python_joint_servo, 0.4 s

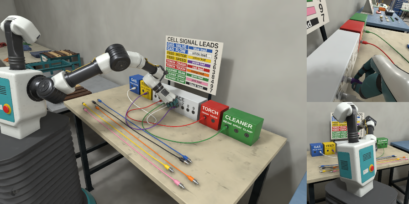R joints -34 131 70 -93 57 -37, 510 -636 58, 43 -25 -87, -51 -86 0, 1, tips 14 35 124, 16 57 125, 7 45 63, -10 43 55, -22 42 51. Torso joints 217. Base. Camera -561 -923 587, 84 34 -42, 38 -93 1
arm.servo_j([-0.591, 2.289, 1.227, -1.626, 0.999, -0.640])
arm.gripper.move(0.001)
arm.move_thumb(0.014, 0.035, 0.124)
arm.move_index(0.016, 0.057, 0.125)
arm.move_middle(0.007, 0.045, 0.063)
arm.move_ring(-0.010, 0.043, 0.055)
arm.move_little(-0.022, 0.042, 0.051)
torso.move(0.217)
base.move(0.000, 0.000, 0.000)

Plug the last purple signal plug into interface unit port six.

arm.servo_j([-0.572, 2.282, 1.241, -1.641, 1.005, -0.635])
arm.gripper.move(0.004)
arm.move_thumb(0.015, 0.032, 0.124)
arm.move_index(0.016, 0.061, 0.126)
arm.move_little(-0.021, 0.041, 0.051)
